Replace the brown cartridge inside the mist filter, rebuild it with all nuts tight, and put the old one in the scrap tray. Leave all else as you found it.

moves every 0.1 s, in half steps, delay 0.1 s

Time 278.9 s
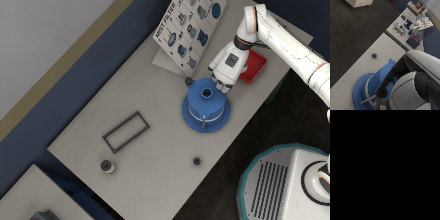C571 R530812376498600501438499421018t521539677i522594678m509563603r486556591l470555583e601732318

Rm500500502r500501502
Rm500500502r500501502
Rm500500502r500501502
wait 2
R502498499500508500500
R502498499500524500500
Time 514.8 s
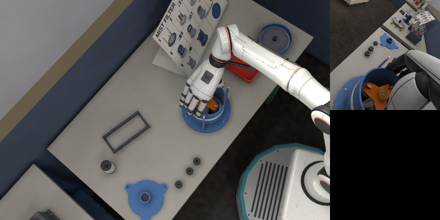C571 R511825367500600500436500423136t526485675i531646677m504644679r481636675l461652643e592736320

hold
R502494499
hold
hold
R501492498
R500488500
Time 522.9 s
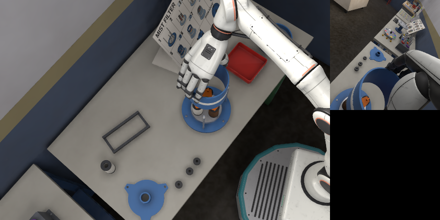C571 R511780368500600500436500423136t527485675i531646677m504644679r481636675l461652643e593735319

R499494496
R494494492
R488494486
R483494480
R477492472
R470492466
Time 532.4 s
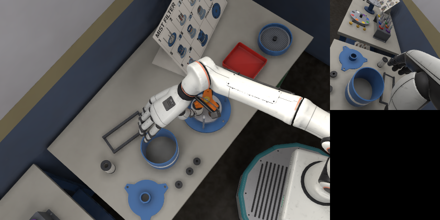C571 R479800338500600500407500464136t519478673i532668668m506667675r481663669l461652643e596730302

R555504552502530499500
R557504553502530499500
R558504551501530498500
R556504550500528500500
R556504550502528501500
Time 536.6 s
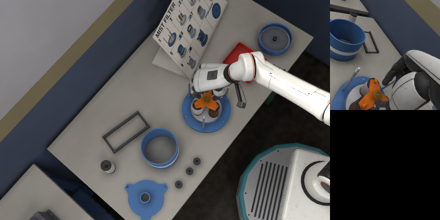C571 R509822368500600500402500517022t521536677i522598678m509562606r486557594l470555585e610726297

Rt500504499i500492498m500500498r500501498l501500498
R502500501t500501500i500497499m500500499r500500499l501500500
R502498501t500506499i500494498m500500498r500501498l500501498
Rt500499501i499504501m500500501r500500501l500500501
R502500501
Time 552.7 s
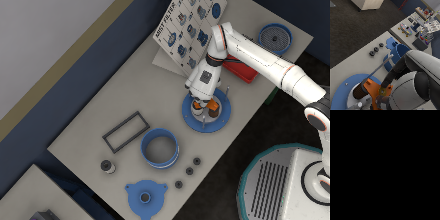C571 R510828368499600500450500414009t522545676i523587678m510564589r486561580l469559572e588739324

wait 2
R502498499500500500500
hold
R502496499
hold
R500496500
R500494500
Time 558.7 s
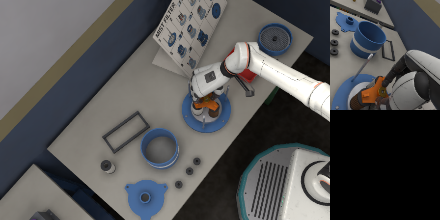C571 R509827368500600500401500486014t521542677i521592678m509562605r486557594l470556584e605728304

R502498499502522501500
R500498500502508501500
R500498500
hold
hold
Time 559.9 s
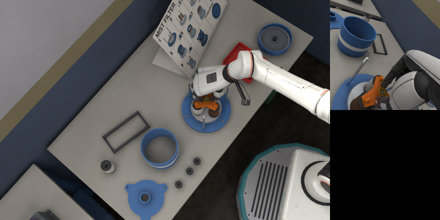C571 R509827368500600501400500500009t521544677i522587678m509562605r486557594l470556584e607727302

Rt501508498i501491497m500500496r500500496l501500496
Rt501510497i502489497m500500495
Rm500500495r500500496l501501496
Rt501510497m500500495r500500496l501501496
Ri501489497m500500496r500500496
Rm500500496r500501496l500501497
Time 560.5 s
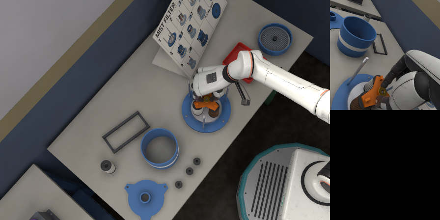C571 R509827368500600501400500500008t522545676i523586678m509562597r486557587l471557578e607727302

Rm500500496r500501496l500501497
hold
Rm500500496r500501496l500501497
Rm500500496
hold
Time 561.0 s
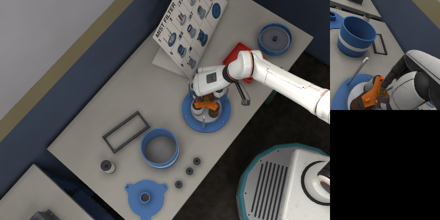C571 R509827368500600501400500500008t522545676i522586678m510562591r486558581l470558573e607727302

Rm500502498r499502498l500501499
hold
hold
Rr499502499
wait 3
R502498501500494500500
R502498501500480500500
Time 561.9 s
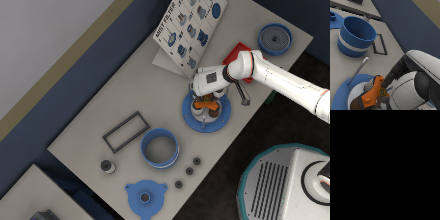C571 R509827368500600501400500498009t522545676i522586678m510564589r485561579l469559572e607727302

R502498499500468500500
R501498498500464500500
R500498500498462499500
R502498501498462499500
R502498501498462499500
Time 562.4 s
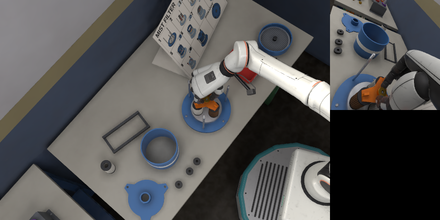C571 R509827368499600501406500465009t522545676i522586678m510564589r485561579l469559572e601730310

R500498500498462499500
R500498500498464499500
R502498499500464500500
R502498499500462500500
R500500500499462498500
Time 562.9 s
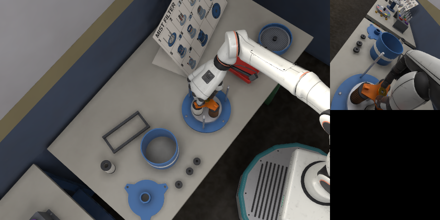C571 R510827368498600501425499434009t522545676i522586678m510564589r485561579l469559572e595734318

R500498500499462498500
R500498500499462498500t499510498
R501500498499464498500
R501500498498476499500
hold
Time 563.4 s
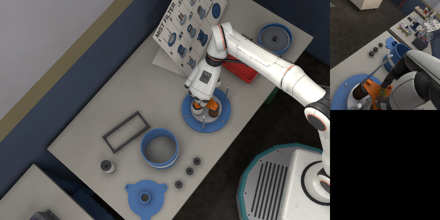C571 R510827368499600500449499414009t522545677i522586678m510564589r485561579l469559572e588739324

R502500501501498498500
hold
hold
R502498499
hold
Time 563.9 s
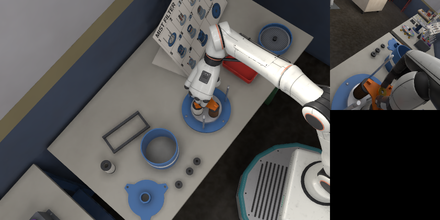C571 R510827368499600500450500413009t522545677i522586678m510564589r485561579l469559572e587739325

hold
R502496501
hold
R502498499
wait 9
R500498500
hold
hold
hold
R502498499
hold
hold
Rt500507498i501492498
Rt500502499i500498499
Rt500499500i500501500
Rt500499500i500501500
Rt500498500i500502500
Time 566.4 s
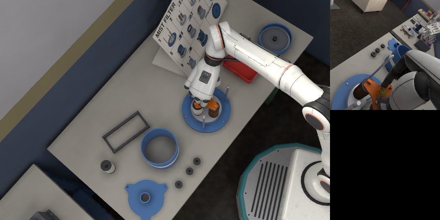C571 R510827368499600500450500413011t522544677i522588679m510564589r485561579l469559572e587739324

Rt500497500i500502500
Rt500497500i499503500
Ri499503500m500500503r500499502l500499502
Rt500500499m500498506r500498506l501497504
Rt500501500m499498511r500498505l501496506
Ri500499499m499500507r500498509l501498507
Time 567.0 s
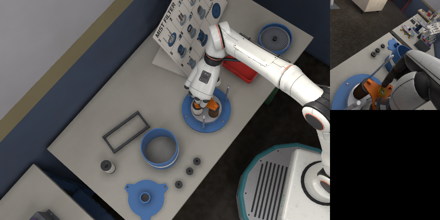C571 R510827368499600500450500413015t522541676i521593679m510563594r485559583l469557575e587739325

Rm499501506
Ri500499500m500500503r500499507l501500503
Rm500500503r500500503l501500502
Rm500500503r500500503l500500503
Rm500500503
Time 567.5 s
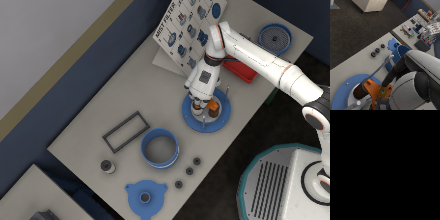C571 R510827368499600500450500413015t522542677i521592678m509562602r486557593l470556582e587739325

Rl500500502
Rm500500502
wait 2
R502498499500504500500
R502498499500518500500
R502498499500532500500
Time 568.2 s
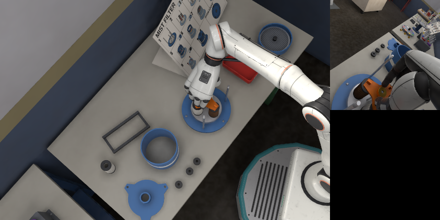C571 R510827368500600500447500415014t522542677i521592678m509562605r486557594l470556585e588738324

R502496499502538501500
R502498499501538502500
R501496498501538502500
R502496499501538502500
R502496499501538502500
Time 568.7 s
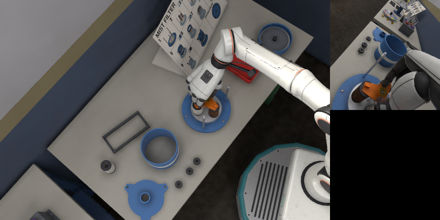C571 R510827368500600500421500439014t522542677i521592678m509562605r486557594l470556585e596733317

R502498499501538502500
R501498498502538501500
R501498496502538501500
R501496496501536502500
R502496499501536502500
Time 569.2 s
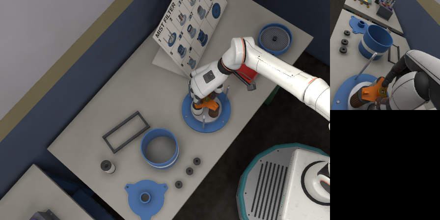C571 R509827368500600500404500471014t522542677i521592678m509562605r486557594l470556585e602729308

R502498499502538501500
R501498498502538501500
R501496498502526501500
R501498498502510501500
hold
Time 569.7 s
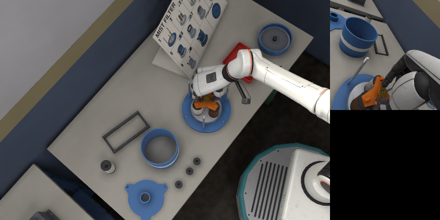C571 R509827368500600500400500500014t522542677i521592678m509562605r486557594l470556585e607727302

R500498500
hold
R502498501
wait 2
Rt500501500i500498500
Rt500505500i501494500
Ri501494500
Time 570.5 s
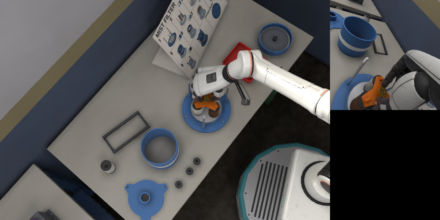C571 R509827368500600501400500500012t522543677i522590679m509562605r486557594l470556585e607727302

Rt500505500i501493500
Rt500503499i500496499
Rt500506498i501493497m500500497r500500497l501500498
Rt500510497i501489496m500499495r500500496l501501496
Rr500500496
Rt500510497m500500495r500500496l501501496
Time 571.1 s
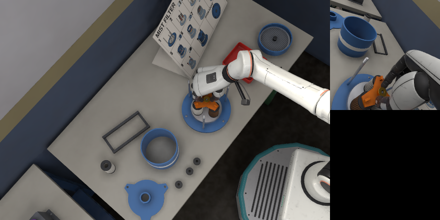C571 R509827368500600501400500500009t522545677i522587678m509562602r486557591l470556582e607727302

Rt501510497m500500495r500500496l501501497
Rr500501496l500501497
Rm500500496r500501496l500500497
Rm500500496r500501496l500501497
hold
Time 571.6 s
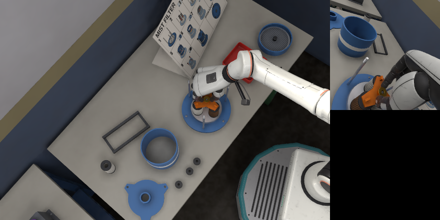C571 R509827368500600501400500500009t522545676i522587678m509562595r486558585l470557577e607727302

Rm500500496r500501496l500501497
hold
Rm500501497r500501497l500501497
hold
Rm500502498r499502499
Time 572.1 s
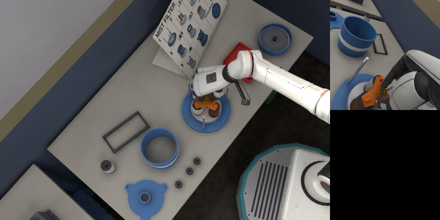C571 R509827368500600501400500500009t522545676i522587678m510564590r486559580l469559572e607727302

hold
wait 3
R502498501500498500500
R502498501500484500500
R501498498500468500500
R501498498500462500500
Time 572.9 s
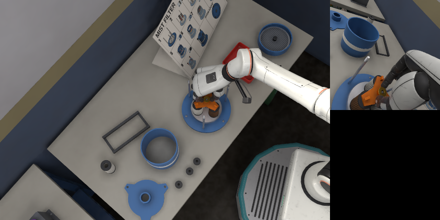C571 R509827368500600501401500487010t522545676i522587678m510565589r485560580l469560572e605728304

R502498501498462499500
R502498501498462499500
R500498500498462499500
R500498500498462499500
R500498500498462499500
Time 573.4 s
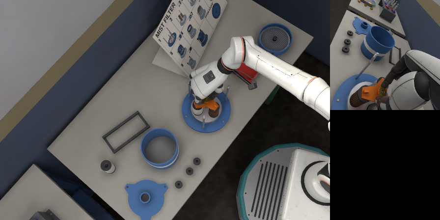C571 R510827368500600501412500453010t523545676i522587678m510564589r485560580l469560572e599731313

R502498499498462499500
R502498499498462499500t498510498r500501499
R501498498498462499500
R501498498498462499500
R500500500501462498500
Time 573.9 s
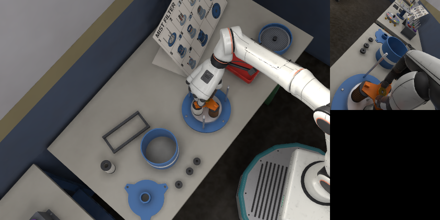C571 R510827368499600501435500424010t523545677i522587678m510564589r486561579l469560572e592736321

R500500500501464498500
R501500498499474498500
hold
hold
R502498499500500500500
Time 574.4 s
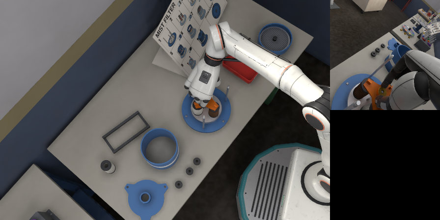C571 R510827368499600501450500413009t522545677i522587678m510564589r486561579l469560572e587739324

hold
hold
R502496499
hold
R501496498
hold
R502494499
R502498499
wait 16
Rt500505499i501495499
Rt501500500i500499500
Rt500499500i500501500
Rt500498500i500501500
Rt500498500i500502500
Rt500497500i500503500
Rt500498500
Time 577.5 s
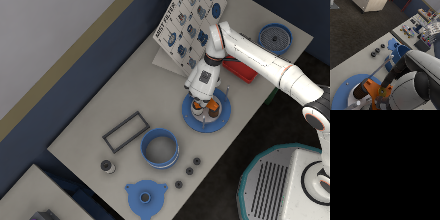C571 R510827368499600500450500413013t522542677i522589678m510564589r486561579l469560572e588739324

Rt499499500m500500503r500499502l500499502
Rm500496507r500497509l501497507
Rm499498511r500498506l501498505
Rm499499506r500499504l501498508
Rm500498506r500497505
